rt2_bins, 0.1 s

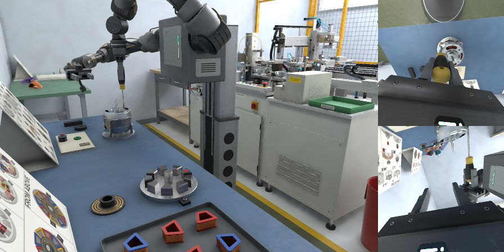R 506 -152 240, -17 98 -6, -98 -17 0, 55. L 363 -29 249, 1 0 -100, 22 98 0, 32. Base. Camera 595 1175 390, -40 -87 -30, -91 42 -1

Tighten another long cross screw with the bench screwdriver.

0 128 128 128 128 128 128 127 128 128 129 128 128 159 255 128 128 128
